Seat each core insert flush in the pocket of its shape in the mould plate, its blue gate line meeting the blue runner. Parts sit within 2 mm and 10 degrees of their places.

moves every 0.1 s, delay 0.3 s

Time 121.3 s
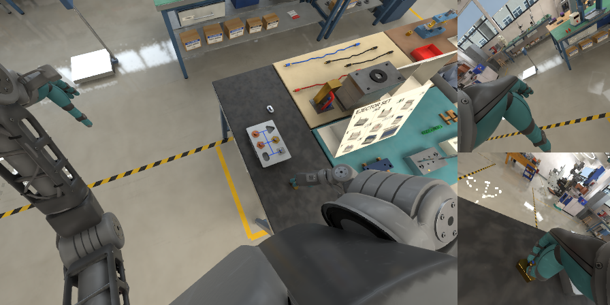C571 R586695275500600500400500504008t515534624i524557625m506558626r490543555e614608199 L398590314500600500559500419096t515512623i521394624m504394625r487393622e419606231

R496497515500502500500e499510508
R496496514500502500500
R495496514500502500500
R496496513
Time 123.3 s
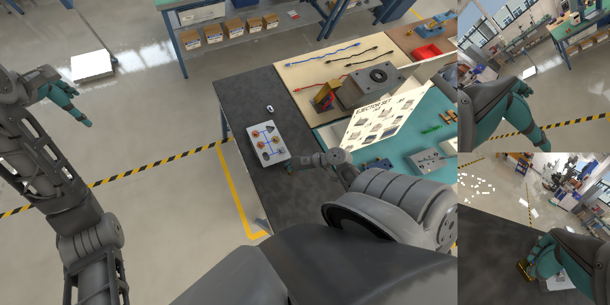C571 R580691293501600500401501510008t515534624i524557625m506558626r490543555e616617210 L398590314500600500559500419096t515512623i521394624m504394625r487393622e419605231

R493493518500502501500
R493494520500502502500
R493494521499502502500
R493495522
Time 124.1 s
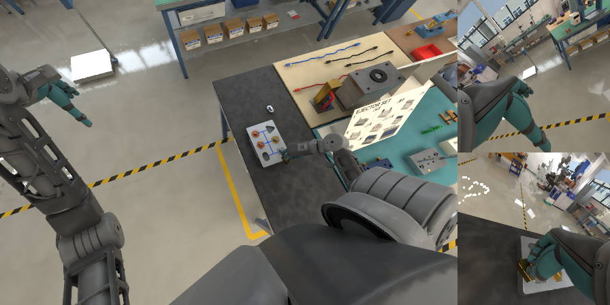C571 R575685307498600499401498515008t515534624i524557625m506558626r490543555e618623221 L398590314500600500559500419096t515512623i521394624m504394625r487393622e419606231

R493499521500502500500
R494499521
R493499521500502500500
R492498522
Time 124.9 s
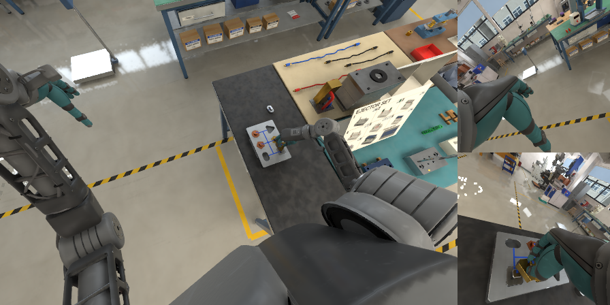C571 R570685325496600499402497520008t515534624i524557625m506558626r490543555e616631237 L398590314500600500559500419096t515512623i521394624m504394625r487393622e419606231

R493499521
R494499521500502500500
R494498522
R493498522500502501500
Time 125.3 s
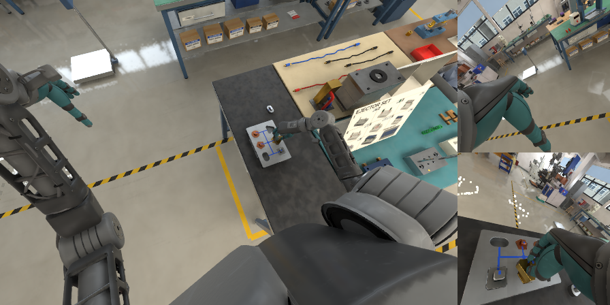C571 R567685333496600499402496522008t515534624i524557625m506558626r490543555e615633246 L398590314500600500559500419096t515512623i521394624m504394625r487393622e419606231

R493498522
R492499521500502500500
R492500520
R494502518500501500500
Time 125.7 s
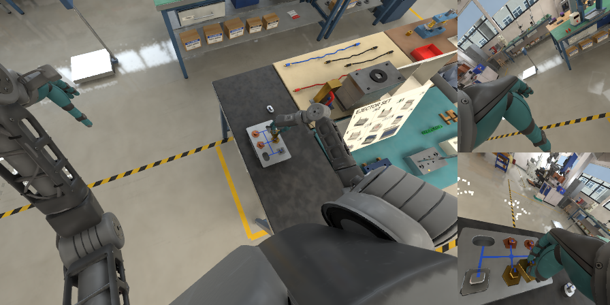C571 R564685343495600499403495525008t515534624i524557625m506558626r490543555e613634254 L398590314500600500559500419096t515512623i521394624m504394625r487393622e419606231

R496506514
R497508510
R498509505
R500507503
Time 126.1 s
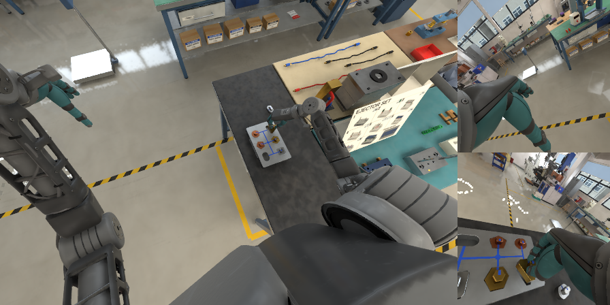C571 R561686351495600498404496526008t515534624i524557625m506558626r490543555e610635262 L398590314500600500559500419096t515512623i521394624m504394625r487393622e419606231

R501505502
R501502501
hold
hold
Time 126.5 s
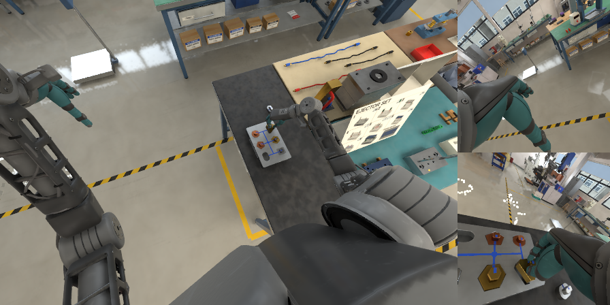C571 R561690353495600498404496526008t515534624i524557625m506558626r490543555e609636265 L398590314500600500559500419096t515512623i521394624m504394625r487393622e419606231

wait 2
R499500501
hold
R498500501500499501500
R498500500t499509497m500495497
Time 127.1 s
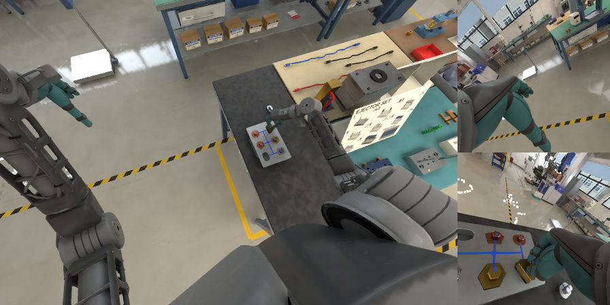C571 R561690354495600498404495526008t515534624i524557625m506558626r490543555e608636265 L398590314500600500559500419096t515512623i521394624m504394625r487393622e419606231

R498501499500498500500e496502500
R499502499
R500502500
R501502501
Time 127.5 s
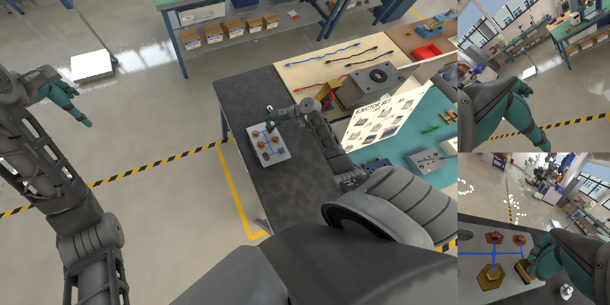C571 R560691354494600498403495525008t515534624i523557625m506558626r490543555e608636266 L398590314500600500559500419096t515512623i521394624m504394625r487393622e419606231

R500503501
R500503501
R500499500
hold
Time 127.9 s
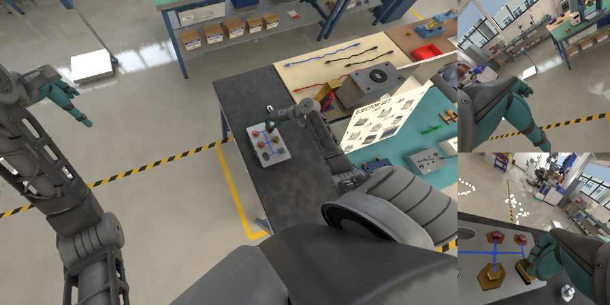C571 R560692354494600498403495524008t515535624i523557625m506558625r490543555e607637266 L398590314500600500559500419096t515512623i521394624m504394625r487393622e419606231

hold
hold
hold
hold
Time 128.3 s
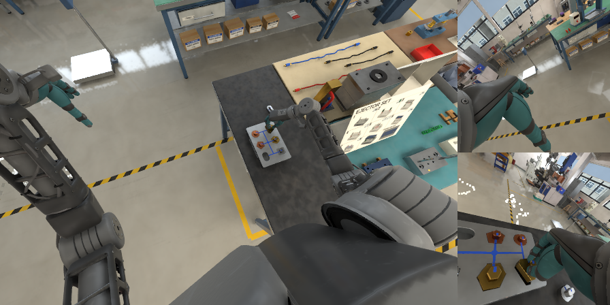C571 R560692354494600498403495524008t515535624i524557625m506558625r490543555e607637266 L398590314500600500559500419096t515512623i521394624m504394625r487393622e419606231

hold
R500499501
R500499501500501500500
hold
R500499501500502500500
R500499501500503500500
R501499500500503500500
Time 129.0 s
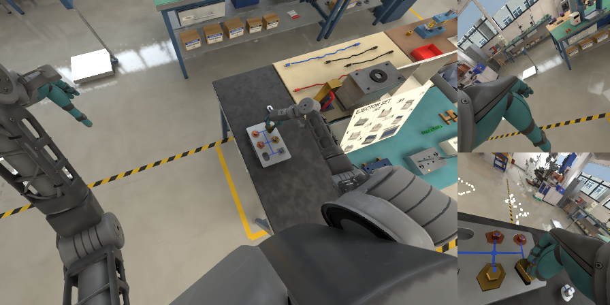C571 R560692354494600498403495525008t515535624i524557625m506558625r490543555e607637266 L398590314500600500559500419096t515512623i521394624m504394625r487393622e419606231

R501500500500502500500
R501500501500502500500t501509497
hold
hold
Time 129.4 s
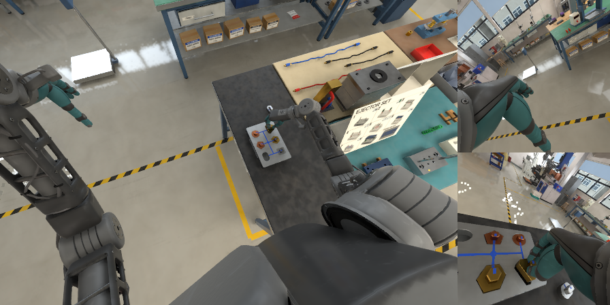C571 R560692354494600498404495528008t515535624i524557625m506558625r490543555e607637265 L398590314500600500559500419096t515512623i521394624m504394625r487393622e419606231

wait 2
R501499500500501500500
hold
R501500500500502500500
R501500501
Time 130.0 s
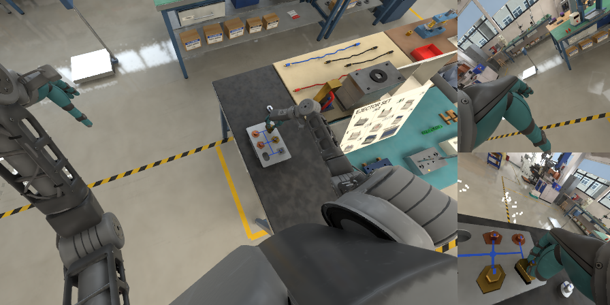C571 R560692354494600498405495530008t515535624i524557625m506558625r490543555e606637264 L398590314500600500559500419096t515512623i521394624m504394625r487393622e419606231

R501500501
R501501501500501500500
hold
R500502501
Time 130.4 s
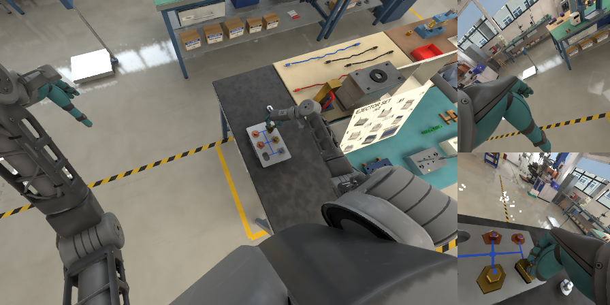C571 R560692354494600498405495532008t515535624i524557625m506558625r490543555e606637264 L398590314500600500559500419096t515512623i521394624m504394625r487393622e419606231

R500503501
R500499500
Ri499495498m500496499
hold
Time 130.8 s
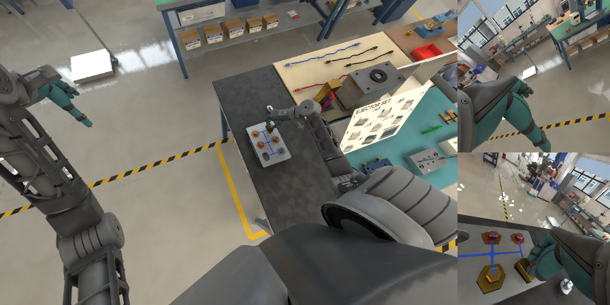C571 R560692354494600498406495532008t516535624i524558625m506558625r490543555e606637264 L398590314500600500559500419096t515512623i521394624m504394625r487393622e419606231

R500499501
hold
hold
hold
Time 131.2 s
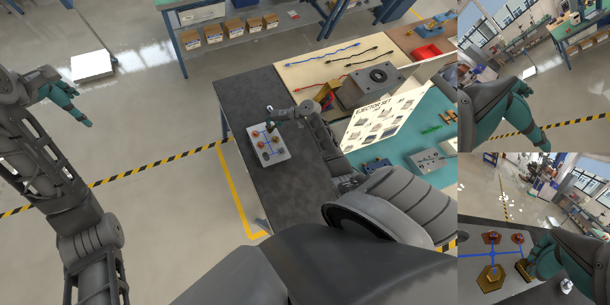C571 R560692354494600498406495532008t516535624i524558625m506558625r490543555e606637264 L398590314500600500559500419096t515512623i521394624m504394625r487393622e419606231

hold
R500499500500499500500
R501499499500498500500
R501500499500498500500
R501500499500498500500
hold
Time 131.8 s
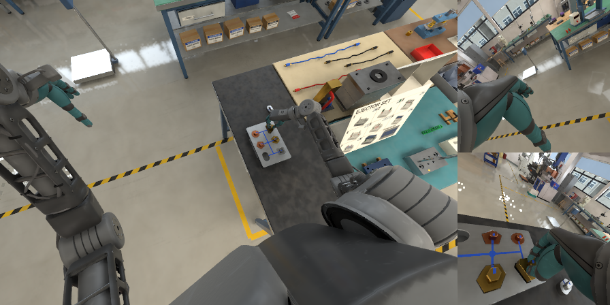C571 R560692354494600499405495532008t516535624i524558625m506558625r490543555e606637264 L398590314500600500559500419096t515512623i521394624m504394625r487393622e419606231

R500500500500499500500
hold
R499501500
R499502500
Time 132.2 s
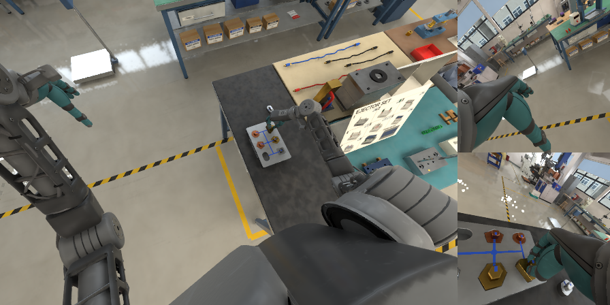C571 R561692354494600498405495529008t516535624i524558625m506558625r490543555e607637264 L398590314500600500559500419096t515512623i521394624m504394625r487393622e419606231

hold
R500500500t499508498
R500501500
hold
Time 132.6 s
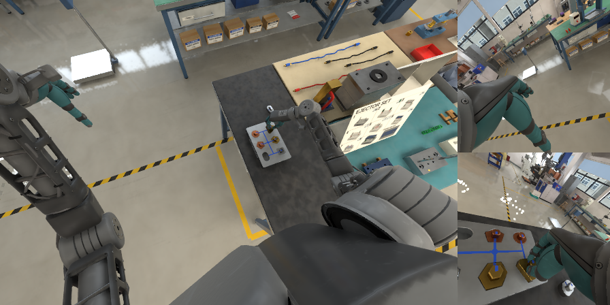C571 R561693353494600498404495529008t516535624i524558625m506558625r490543555e607637264 L398590314500600500559500419096t515512623i521394624m504394625r487393622e419606231

R500501501
R500501501
R500502501
R500502500
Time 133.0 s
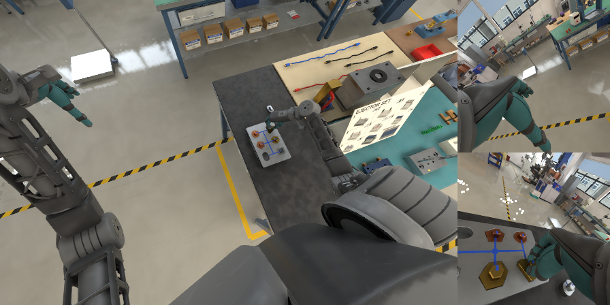C571 R561694353494600498404495529008t515535624i524558625m506558625r490543555e606637264 L398590314500600500559500419096t515512623i521394624m504394625r487393622e419606231

R500501500
R500501500
hold
R500501500
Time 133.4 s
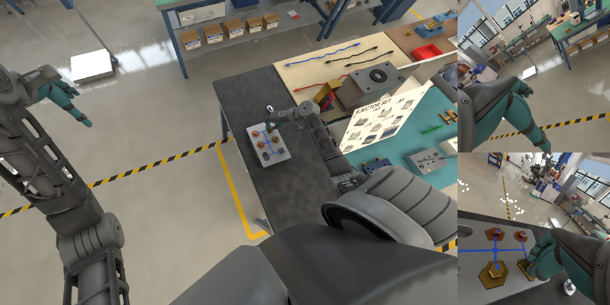C571 R561695353494600498404495529008t515535624i524558625m506558625r490543555e606637264 L398590314500600500559500419096t515512623i521394624m504394625r487393622e419606231

R500502500
R500502500
R500502500
hold
